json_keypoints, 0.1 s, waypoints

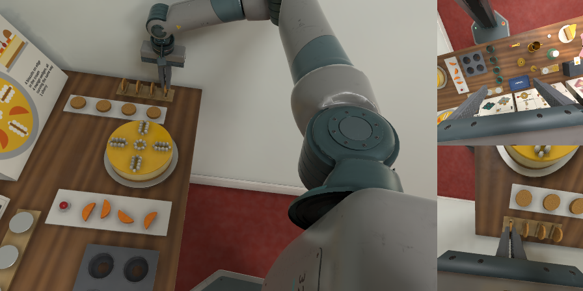R 462 -705 67, 1 -10 -99, 100 10 0, 5. L 476 214 433, 0 0 -100, 0 100 0, 128. Base. Camera 245 -4 801, -1 -56 -83, -98 -17 13
{"right": {"points": [460.8, -692.3, 186.6, 448.9, -706.1, 67.3, 474.2, -703.7, 67.2]}, "left": {"points": [476.2, 213.4, 552.5, 475.9, 287.6, 432.6, 476.0, 139.6, 432.4]}, "base": [0.0, 0.0, 0.000]}

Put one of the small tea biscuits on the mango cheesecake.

{"right": {"points": [466.5, -674.1, 225.3, 454.7, -687.6, 105.9, 480.8, -684.8, 105.9]}, "left": {"points": [475.8, 214.1, 552.6, 475.6, 288.1, 432.6, 475.7, 140.1, 432.6]}, "base": [0.7, -0.2, 0.002]}
